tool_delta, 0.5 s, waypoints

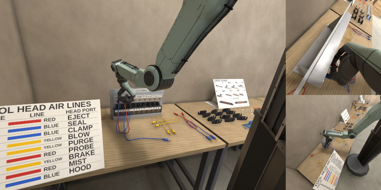R -114 348 825, -36 93 1, 91 35 23, 1, tips 21 42 129, 25 70 132, 8 54 76, -13 51 67. Base. Camera 491, 2 32 95, 100 -6 0

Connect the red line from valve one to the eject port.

R497500493500500500512t501491501i498509498m500499507r500497507 B500500500
